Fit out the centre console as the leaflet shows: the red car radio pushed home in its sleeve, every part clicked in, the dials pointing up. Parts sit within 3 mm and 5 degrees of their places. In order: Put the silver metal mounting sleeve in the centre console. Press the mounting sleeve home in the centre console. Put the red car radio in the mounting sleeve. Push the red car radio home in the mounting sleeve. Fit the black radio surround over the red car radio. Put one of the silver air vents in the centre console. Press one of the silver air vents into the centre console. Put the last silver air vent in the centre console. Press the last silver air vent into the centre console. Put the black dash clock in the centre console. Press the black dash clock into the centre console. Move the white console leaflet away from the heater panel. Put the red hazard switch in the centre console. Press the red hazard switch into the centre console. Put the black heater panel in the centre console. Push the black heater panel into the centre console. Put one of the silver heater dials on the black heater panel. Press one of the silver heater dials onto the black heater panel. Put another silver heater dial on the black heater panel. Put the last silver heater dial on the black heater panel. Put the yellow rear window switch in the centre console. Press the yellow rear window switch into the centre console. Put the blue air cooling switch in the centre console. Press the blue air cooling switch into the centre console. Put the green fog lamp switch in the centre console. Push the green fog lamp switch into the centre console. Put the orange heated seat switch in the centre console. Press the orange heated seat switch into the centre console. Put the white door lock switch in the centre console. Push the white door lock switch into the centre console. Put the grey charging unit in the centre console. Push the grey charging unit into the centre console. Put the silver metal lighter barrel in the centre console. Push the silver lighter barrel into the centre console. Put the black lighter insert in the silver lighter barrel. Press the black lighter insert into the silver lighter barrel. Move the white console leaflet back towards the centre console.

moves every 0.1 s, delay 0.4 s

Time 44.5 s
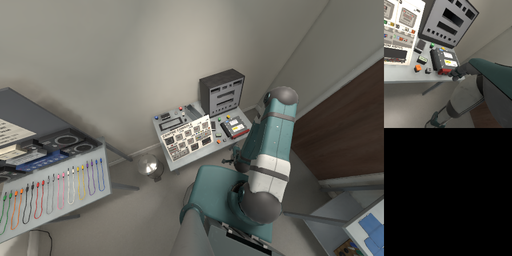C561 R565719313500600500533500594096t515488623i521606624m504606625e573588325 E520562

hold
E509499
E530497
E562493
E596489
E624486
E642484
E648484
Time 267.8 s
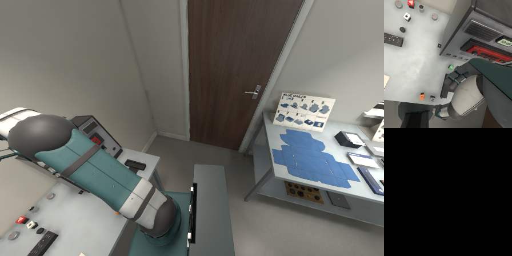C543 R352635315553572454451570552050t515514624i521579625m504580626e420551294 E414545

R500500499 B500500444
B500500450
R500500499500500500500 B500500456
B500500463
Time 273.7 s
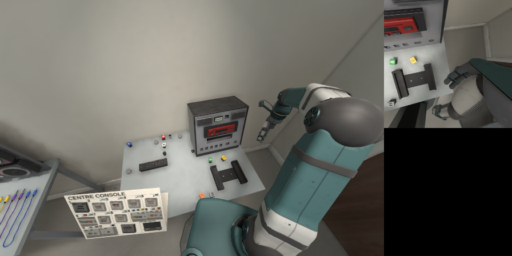C549 R582641347457565437543576549050t515514624i521579625m504580626e564545290 E516550

R446515496503473502500
R448514498505472502500
R449513500506472503500
R449513502506472503500
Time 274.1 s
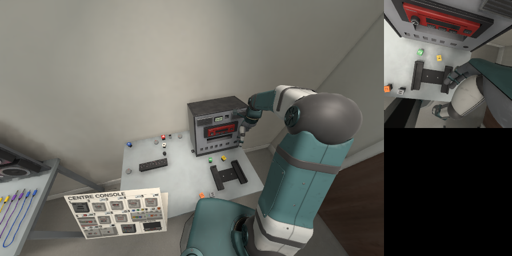C549 R557647344481563425519577560050t515514624i521579625m504580626e553543291 E516550

R449514505507473503500
R448515507508473503500
R446515507509473504500
R445514508510474504500
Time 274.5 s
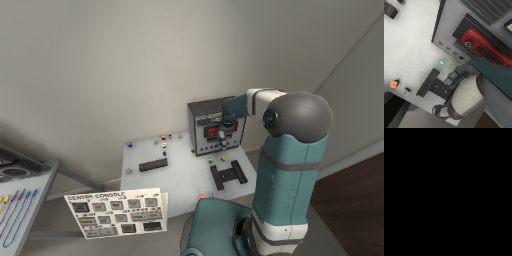C549 R535654343510568427490574567050t515514624i521579625m504580626e542543291 E516550

R444515509510474504500
R444516511510475504500
R443516513511476505500
R443516515512476505500
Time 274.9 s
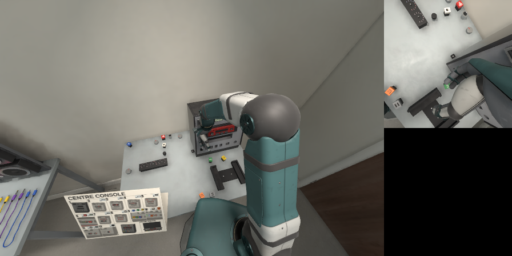C549 R513660345533575443460566564050t515514624i521579625m504580626e531546293 E516550

R444516516512478505500
R444517518512479505500
R445519522513480506500
R447521524514481506500
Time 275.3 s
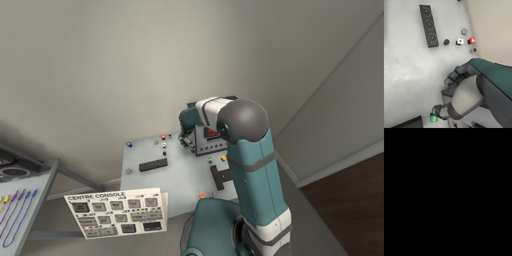C549 R489667351545584469434554552050t515514624i521579625m504580626e520550295 E516550

R450523526514483506500
R453526528515484506500
R457530531516485506500
R461533533516486505500
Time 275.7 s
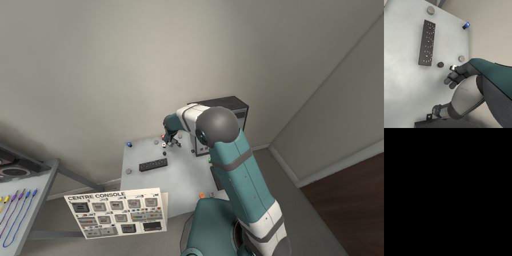C549 R467674359544590498417542537050t515514624i521579625m504580626e509559298 E516550

R466535535517487505500
R472535537517489505500
R480532533516492505500
R488527527514494504500
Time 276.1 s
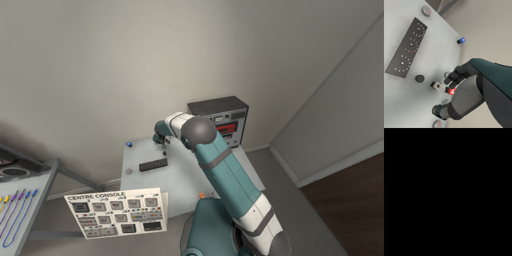C549 R447685372535590526407529523050t515514624i521579625m504580626e499572303 E516550

R494521520511495502500
R498516516508497502500
R499511512506498501500
R500507508504499501500
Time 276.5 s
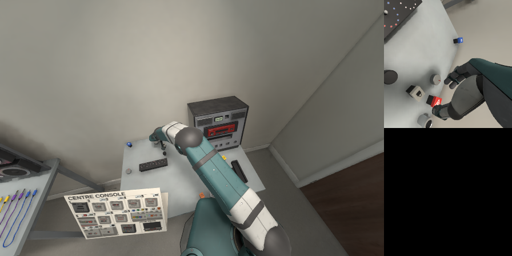C549 R434699387524584550403520513050t515514624i521579625m504580626e494591309 E516550

R501505504503499501500
R501503503
R500502502
hold
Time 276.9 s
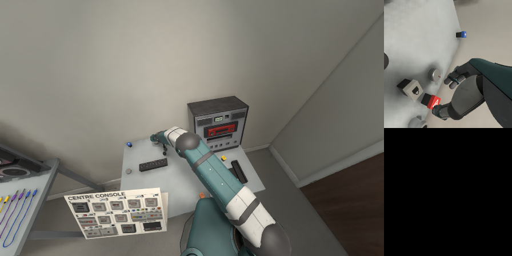C549 R433706395519577560402516510050t515514624i521579625m504580626e493601312 E516550

hold
hold
hold
R503504503502499500500
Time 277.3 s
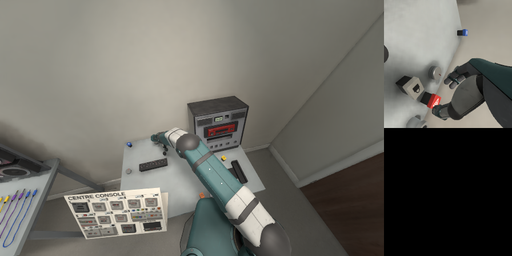C549 R433708397518576563402515510050t515514624i521579625m504580626e493603313 E516550

R505508506504499500500
R505511507504499500500
R504510508503499500500
R504510508503499499500
R504509508
